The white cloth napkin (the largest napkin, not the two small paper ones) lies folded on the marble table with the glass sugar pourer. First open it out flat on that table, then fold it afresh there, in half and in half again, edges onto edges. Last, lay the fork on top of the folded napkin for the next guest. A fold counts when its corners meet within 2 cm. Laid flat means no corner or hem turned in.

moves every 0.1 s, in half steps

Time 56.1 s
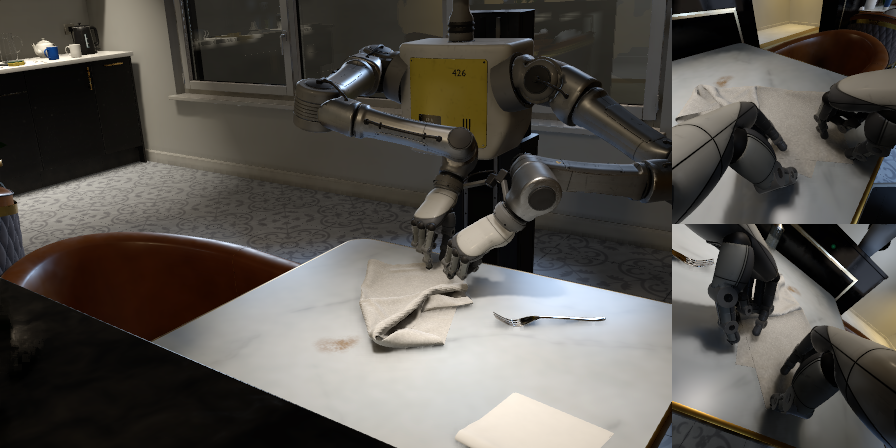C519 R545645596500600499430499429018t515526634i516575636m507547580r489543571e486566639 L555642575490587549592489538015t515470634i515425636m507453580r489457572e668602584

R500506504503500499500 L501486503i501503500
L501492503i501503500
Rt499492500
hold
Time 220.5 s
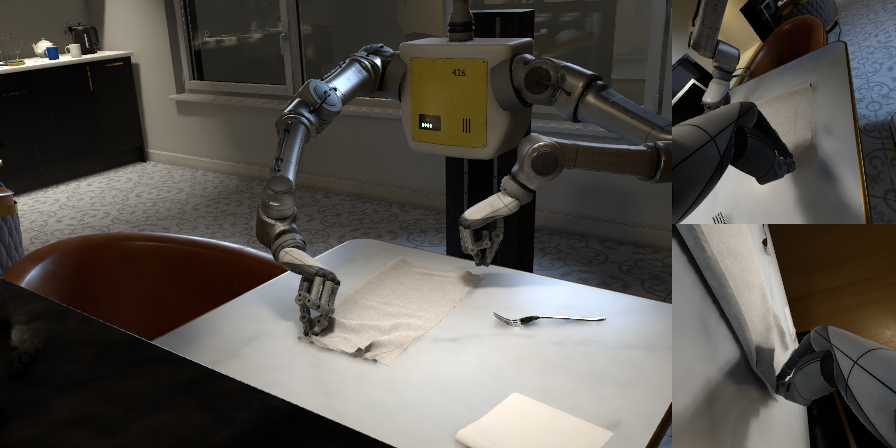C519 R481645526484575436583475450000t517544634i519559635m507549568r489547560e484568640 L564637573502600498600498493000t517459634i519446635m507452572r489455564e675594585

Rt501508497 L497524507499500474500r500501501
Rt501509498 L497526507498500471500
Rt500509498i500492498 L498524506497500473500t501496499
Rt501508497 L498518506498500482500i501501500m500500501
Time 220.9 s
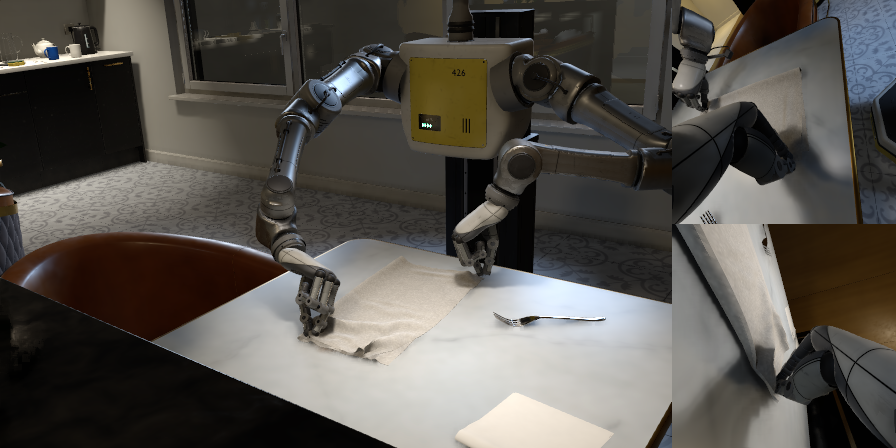C519 R481644525484575436583475450000t517544635i518559635m507549568r489547560e484568640 L565643574520598497598479493000t517459634i519446635m507452573r489456565e666596580

Rt501508497 L499516504
Rt501509497 L501512503
Rt501510497i501492497 L501508503t501496499i500504498
Rt501511497i501491497 Lt502488496i501512495
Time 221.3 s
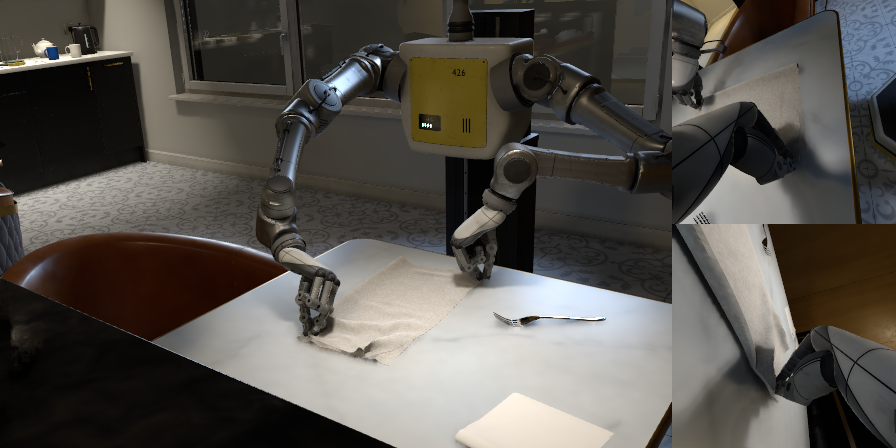C519 R481644526484575436583475450000t517543634i518558635m507549568r489547560e484568641 L565645574522598497597478493000t517458634i519446635m507452574r489456565e665597579

Rt501510497i501492497 L499504502t504481493i503518491m500500498r500499499
Rt501510497 Lt504479492i503519491m500500497r500499498
Rt501510497 Lm500500497r500499497
Rt501510497 L501502503m500500497r500499497
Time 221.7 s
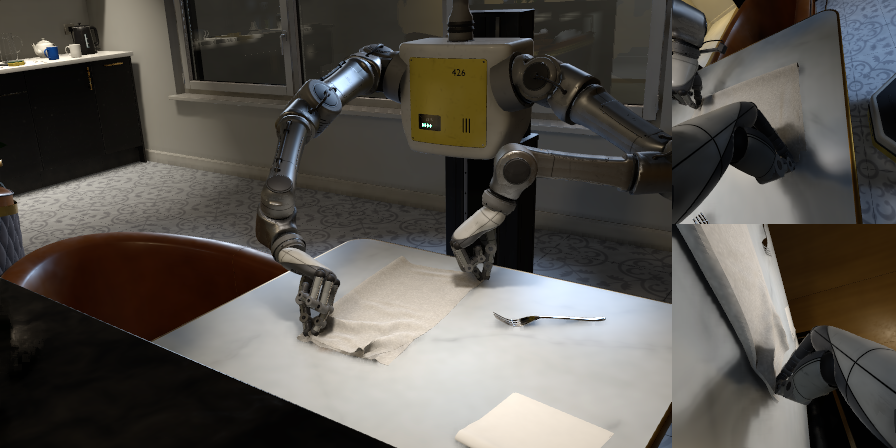C519 R481644526484575436583475450000t517543635i518559635m507549568r489547560e484568640 L564645574522598498597478493000t517458634i518448634m507452571r489454562e664598579

Rt501510497 L502502505m500499497
Rt501510497 L503502508t502478492i503519491
Rt501510497 L506502511t502478492
Rt501510497 L506504513t502479492i503520491
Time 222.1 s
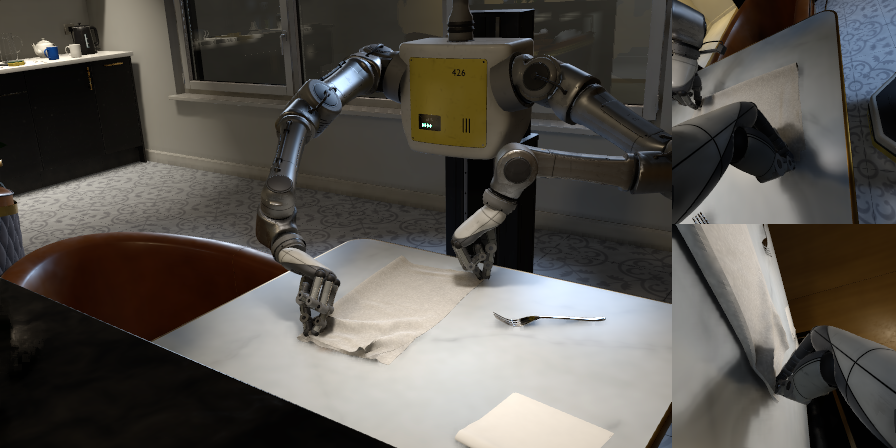C519 R481644526484575436583475450000t517544635i518559635m507549568r489547560e484568640 L565645575522598497597478493000t517457634i520447635m507451568r489454561e665598580

Rt501510497i502490497 L506504513t502479492r500500499
Rt501510497i502491497 L506504513t502479492
Rt501510497 L508504514t502478492
Rt501511496i501490496 L508504514t502478492
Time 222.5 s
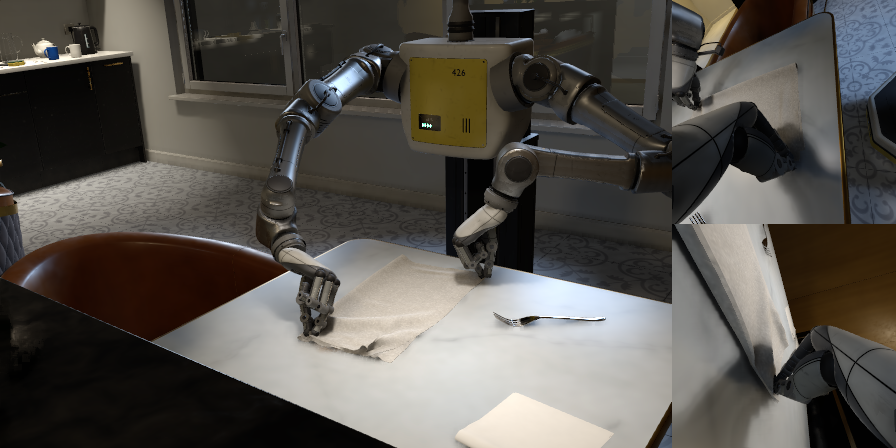C519 R481644526484575436583475450000t517544635i518559636m507549568r489547560e484568640 L566645577522598497597478493000t517457635i520448635m507451568r489454560e666598580

Rt501511496 Lt502478492
Rt501511496i501489496 Lt503478492i503520491
Rt501510497i502490497 L502504505t503478492
Rt501510497 Lt502477491i503520490
